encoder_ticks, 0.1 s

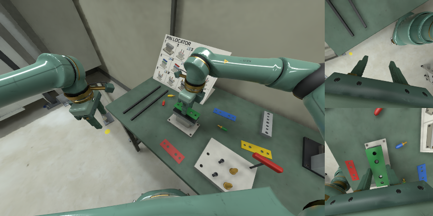R joints 94 39 -89 111 -128 110 -6, 443 -147 128, 0 0 -100, 69 -72 0, 39. L joints 88 53 -79 121 127 -117 17, 414 215 142, -1 -2 -100, -100 -1 1, 61. Torso joints 321. Base. Camera 149 -7 502, 63 -6 -77, -9 -100 0
3123,2486,1039,3316,591,3299,1976,39,3053,2645,1152,3420,3498,714,2246,61,321,0,0,2048

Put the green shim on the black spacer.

3118,2486,1036,3316,587,3293,1980,1,3053,2646,1152,3420,3498,714,2246,61,321,0,0,2048
